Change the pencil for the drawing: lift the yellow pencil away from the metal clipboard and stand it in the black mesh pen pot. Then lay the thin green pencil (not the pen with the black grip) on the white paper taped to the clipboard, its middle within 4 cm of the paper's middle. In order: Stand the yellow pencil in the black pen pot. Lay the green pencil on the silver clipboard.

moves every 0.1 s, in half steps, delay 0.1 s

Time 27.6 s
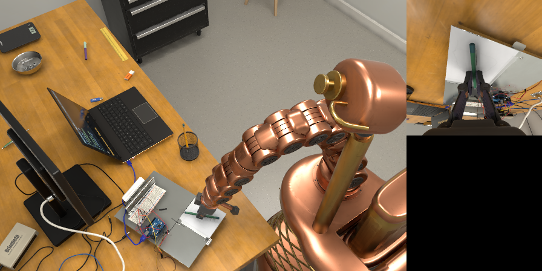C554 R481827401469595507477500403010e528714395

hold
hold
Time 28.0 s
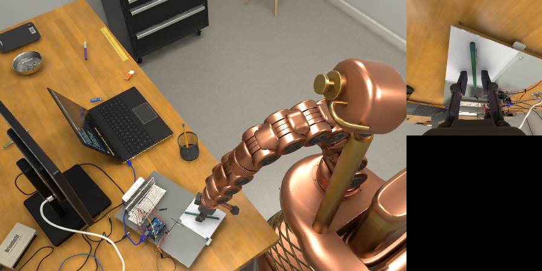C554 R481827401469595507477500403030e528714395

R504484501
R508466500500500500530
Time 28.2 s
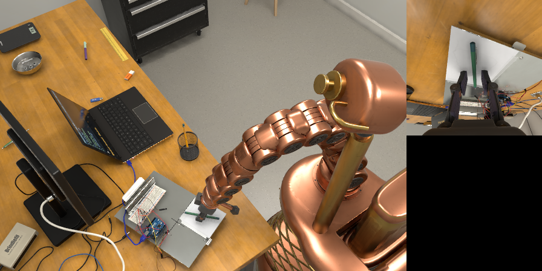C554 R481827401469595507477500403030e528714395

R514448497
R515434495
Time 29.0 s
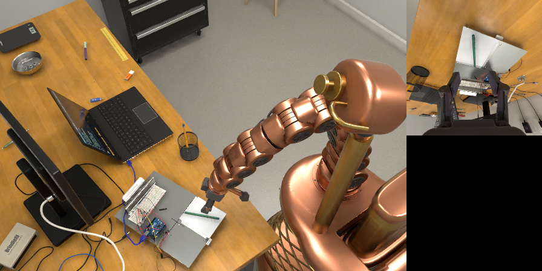C554 R489798400468595507477500403060e547694399

R504476498
hold
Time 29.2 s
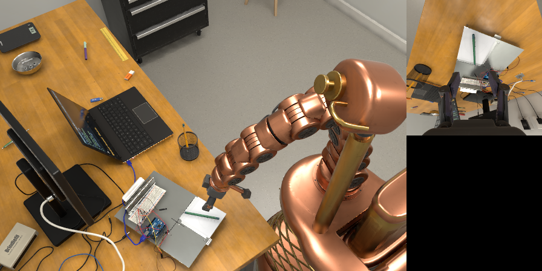C554 R490794399468595507477500403060e550691400

R500498500
hold
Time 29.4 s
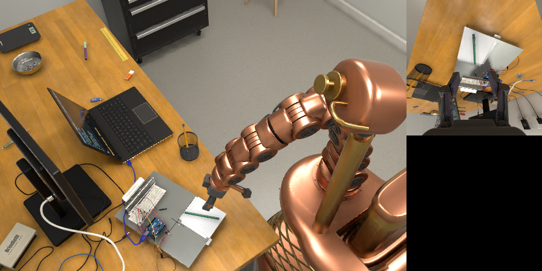C554 R490794399469595507477500403060e551691400

hold
hold
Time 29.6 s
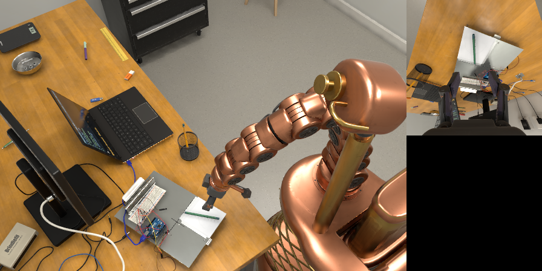C554 R490794399469595507477500403060e551691400

hold
hold
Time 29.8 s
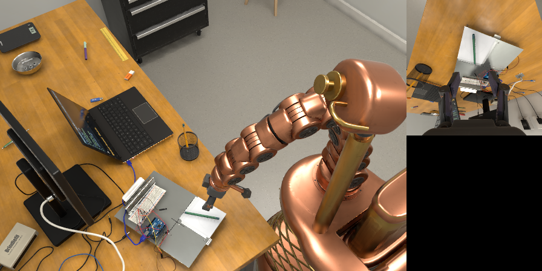C554 R490794399469595507477500403060e551691400

hold
hold
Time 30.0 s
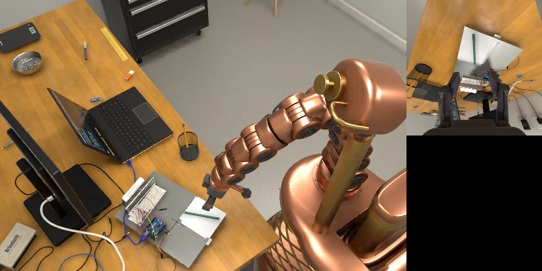C554 R490794399469595507477500403060e551691400

hold
hold
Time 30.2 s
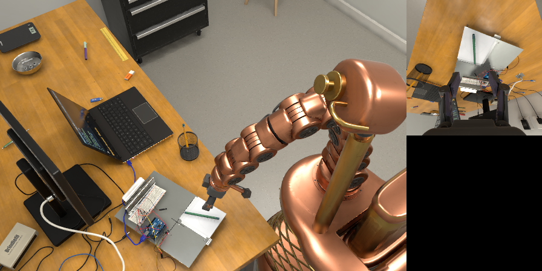C554 R490794399469595507477500403060e551691400

done
